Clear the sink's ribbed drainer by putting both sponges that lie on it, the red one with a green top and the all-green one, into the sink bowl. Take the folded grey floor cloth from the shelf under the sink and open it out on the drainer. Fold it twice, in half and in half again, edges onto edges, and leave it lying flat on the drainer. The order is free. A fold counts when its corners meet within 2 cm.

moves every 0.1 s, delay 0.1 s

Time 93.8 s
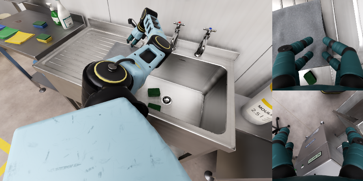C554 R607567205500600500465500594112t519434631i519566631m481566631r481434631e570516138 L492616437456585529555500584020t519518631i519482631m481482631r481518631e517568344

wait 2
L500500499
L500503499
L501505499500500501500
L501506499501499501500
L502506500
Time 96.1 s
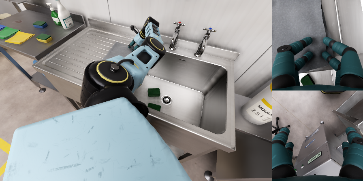C553 R606566206500600500466500594112t519434631i519566631m481566631r481434631e570516139 L495626439452583529553500585020t519518631i519482631m481482631r481518631e512571348

hold
hold
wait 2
L500498498r500501501
L500497499t500495500i500505500m500504500r500497501
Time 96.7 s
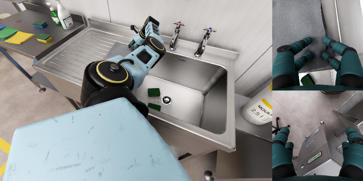C554 R607567205500600500465500594112t519434631i519566631m481566631r481434631e570516138 L494626438452583529553501585020t519518631i519482631m481482631r481518630e513571346

hold
L499498499t500495500i500505500m500505500r500495500
Lt500495500i500505500m500505500r500494500
Lt500495500i500505500m500505500r500494500
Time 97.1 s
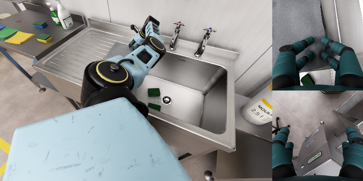C554 R607567205500600500465500594112t519434631i519566631m481566631r481434631e570516138 L494625438452583529553501585010t519513631i519487631m481485631r481515631e513571346

Lt500495500i500505500m500505500r500494500
Lt500495500i500505500m500506499r500494499
Lt500495500i500505500m500507499r500493499
L499498498t500495500i500505500m500507499r500492499
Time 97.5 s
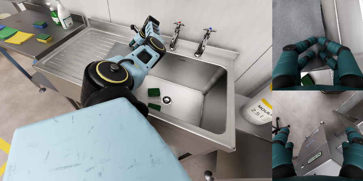C554 R607567205500600500465500594112t519434631i519566631m481566631r481434631e570516138 L494625438452583529553501585000t519507631i519492631m481487632r481512632e513571346

L499491498t500495500i500506500m500503499r500497499
L500483498501500499500t500494499i500507499
L500476498t500497498i500505498m500505498r500494498
L500474498t500492496i500512494m500512496r500487495
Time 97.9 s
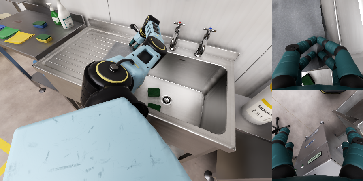C554 R607567205500600500465500594112t519434631i519566631m481566631r481434631e570516138 L494623438453583529553500585000t519505632i519492633m481489632r481509632e515570345

L499480498t500488494i500518490m500518492r500481492
Lt500485492i500523487m500523489r500477488
hold
Li500522488
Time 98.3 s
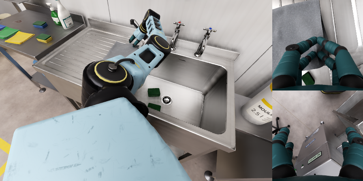C554 R607567205500600500465500594112t519434631i519566631m481566631r481434631e570516138 L494617438453583530553499585000t519504632i519494632m481490632r481507632e517568345

hold
hold
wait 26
L498495494500500499500
L495491488500500498500
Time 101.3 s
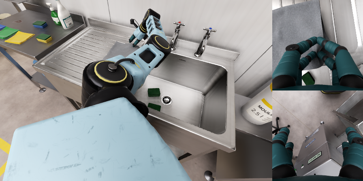C554 R607567205500600500465500594112t519434631i519566631m481566631r481434631e570516138 L494617438453583530553499585000t519504631i519494632m481490632r481507632e517569345

L490482476500499496500
L485475465499499494500
L480471454499498491500
L477469446499498490500
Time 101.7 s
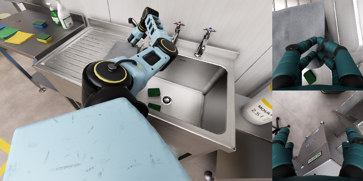C554 R607567205500600500465500594112t519434631i519566631m481566631r481434631e570516138 L491612431457585530552497585000t519504631i519494632m481490632r481507632e527569338

L474470440499498489500
L473471436499498488500
L471474433498498487500
L471478432498498486500
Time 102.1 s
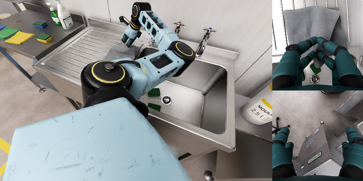C554 R607567205500600500465500594112t519434631i519566631m481566631r481434631e570516138 L484603413468590529551490586000t519504631i519494632m481490632r481507632e537565329

L471486433498497486500e513485487
L472494434498497486500e508487492
L473505437497497486500e505490496
L474513440497498485500e499491503
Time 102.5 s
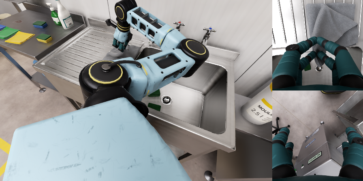C553 R606566206500600500466500594112t519434631i519566631m481566631r481434631e569516139 L476598394481594528547484587000t519504631i519494632m481490632r481508632e540559327

L475519443497498485500
L476522445498498485500
L477523447498498486500
L479523450499498487500
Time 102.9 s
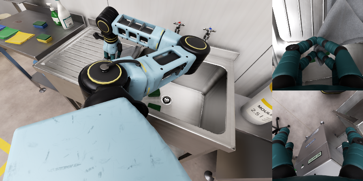C553 R606566206500600500466500594112t519434631i519566631m481566631r481434631e570516139 L469604376496596526542478588000t519504631i519494632m481490632r481508632e539557330

L482518459499498489500
L487513470499499492500
L492508482
hold
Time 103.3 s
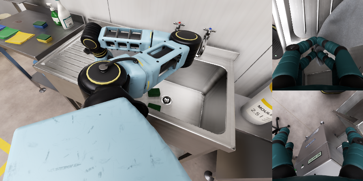C553 R606566206500600500466500594112t519434631i519566631m481566631r481434631e570516139 L464610364507596526538474589000t519504631i519494632m481491632r481508632e534556335

hold
hold
hold
hold
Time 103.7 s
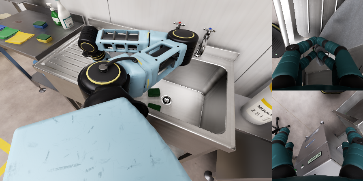C553 R607566206500600500466500594112t519434631i519566631m481566631r481434631e570516139 L464611363508597525538474589000t519504631i519494632m481491632r481508632e534556335

hold
hold
L498500500
hold
hold
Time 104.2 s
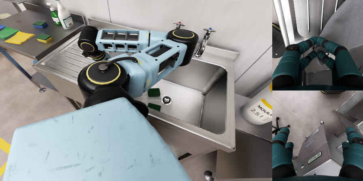C553 R607566206500600500466500594112t519434631i519566631m481566631r481434631e570516139 L464611363508597525538474589000t519504631i519494632m481491632r481508632e534556335

hold
L499499499
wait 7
L498503497
L496508494
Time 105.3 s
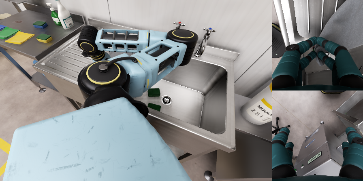C553 R607566206500600500466500594112t519434631i519566631m481566631r481434631e570516139 L463611363508597525538474589000t519504631i519494632m481491632r481508632e534556335

L492516489
L488524484
L486530481
L486532479500499499500
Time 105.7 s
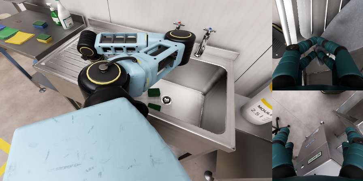C553 R606566206500600500466500594112t519434631i519566631m481566631r481434631e570516139 L461616360508597525538474589000t519504631i519494632m481491632r481508632e531558338

L488529482
L491523486
L494516491
L497511494
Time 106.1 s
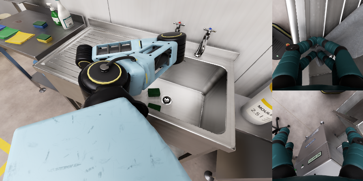C553 R607566206500600500466500594112t519434631i519566631m481566631r481434631e570516139 L458625354508596525537474589000t519504631i519494632m481491632r481508632e528560340

L498506496
hold
hold
hold
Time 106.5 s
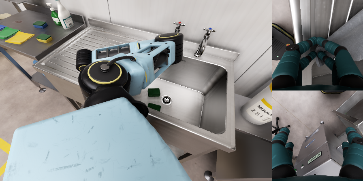C553 R607566206500600500466500594112t519434631i519566631m481566631r481434631e570516139 L457627353508597525537474589000t519504631i519494632m481491632r481508632e527561341

L499500499r500478488
Lt500493495i500514491m500515492r500485491
Lt500507499i500498497m500500497r500501497
Lt500517500i500485499m500488499r500513499
Lt500517500i500483500m500486500r500515499
Lm500487501r500514500
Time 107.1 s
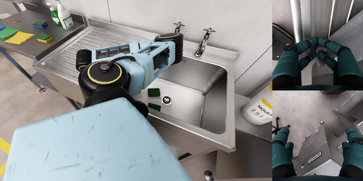C553 R607566206500600500466500594112t519434631i519566631m481566631r481434631e570516139 L457627353508597525537474589012t519515631i519487630m481485630r481514631e527561341

Lt500505500m500494500r500507500
Lm500498500r500502500
Li500500501
L499495499t500497499i500506499m500506499r500495499
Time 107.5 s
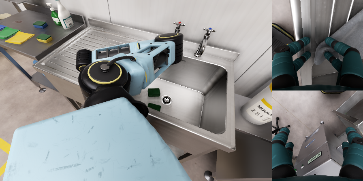C553 R607566206500600500466500594112t519434631i519566631m481566631r481434631e570516139 L457627353508597525537474589029t519523631i519477631m481477631r481523631e527561341

L499489499t500499500i500501500m500501500r500499500
L499478499t500496499i500507498m500507499r500494499
L499467500500501501500t500501501i500498501m500499501r500501501
L503458510500502503500i500498501
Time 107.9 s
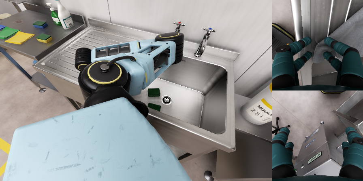C553 R607566206500600500466500594112t519434631i519566631m481566631r481434631e570516139 L457623353508597525537474589022t519520630i519481630m481481630r481520630e528560340

L508454524500504507500
L516456543501506511500i500498500m500498500
L522461558502508514500
L527467570502509516500
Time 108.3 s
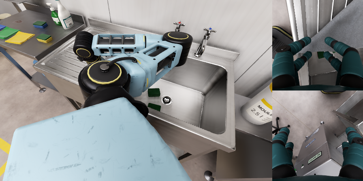C553 R607566206500600500466500594112t519434631i519566631m481566631r481434631e570516139 L460610361501597524543477587027t519522631i519478631m481479631r481522631e535559334

L529471575503510517500
L530476578503510517500
L530481580503510517500t500497500i500503500m500503500r500497500
L530488581504511518500t500496499i500506499m500506499r500494499
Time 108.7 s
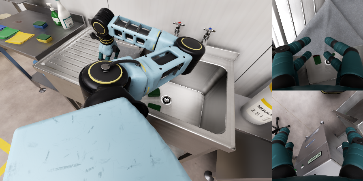C553 R606566206500600500466500594112t519434631i519566631m481566631r481434631e569516139 L468601384487596526555485582028t519522631i519478631m481478631r481522631e538561329

L530494581504511518500t500497500i500503500m500503500r500497500
L529499579504511517500t500495498i500506498m500506498r500493498
L528502574504510516500t500499500i500500501m500499500r500501500
L522502560503508513500t500501500i500499500
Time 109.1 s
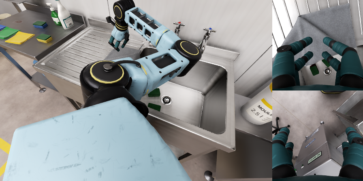C553 R606566206500600500466500594112t519434631i519566631m481566631r481434631e570516139 L477599409472591530566495575017t519517630i519483630m481484630r481516630e535565333

L516502544503506510500t500502501i500498501m500498501
L509501526
hold
hold
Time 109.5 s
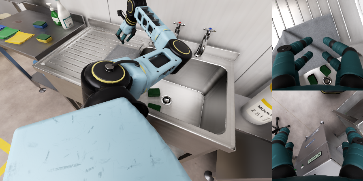C554 R607567205500600500465500594112t519434631i519566631m481566631r481434631e570516138 L481600422464587533570501572020t519519631i519482631m481482631r481519631e531567335

hold
hold
L502504499501498500500
L506511498501496500500
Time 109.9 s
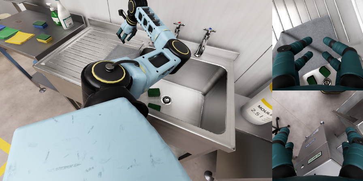C554 R607567205500600500465500594112t519434631i519566631m481566631r481434631e570516138 L482600423464587535570501571021t519519631i519482631m481482631r481519631e531567335

L512522496501491500500
L517531495500487500500
L520537495500484500500
L521539495500483500500
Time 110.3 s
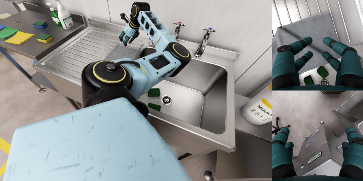C553 R606566206500600500466500594112t519434631i519566631m481566631r481434631e570516139 L486606423461586532563500578021t519519631i519482631m481482631r481519631e531570334

L518534495501486500500
L514525496501489499500
L508515497
hold
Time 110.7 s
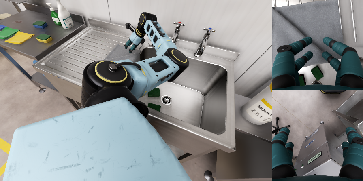C554 R607567205500600500465500594112t519434631i519566631m481566631r481434631e570516138 L491617421456586526550500586021t519519631i519482631m481482631r481519631e531574332

L501502498500499500500
hold
L499499499
hold
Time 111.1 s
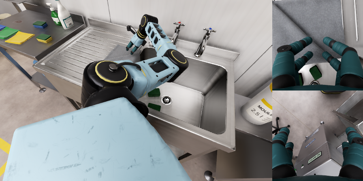C554 R607567205500600500465500594112t519434631i519566631m481566631r481434631e570516138 L492618421456586525549500587021t519519631i519482631m481482631r481519631e531574332

L499500499
L499502498
L499504498
L499505497
L499506497
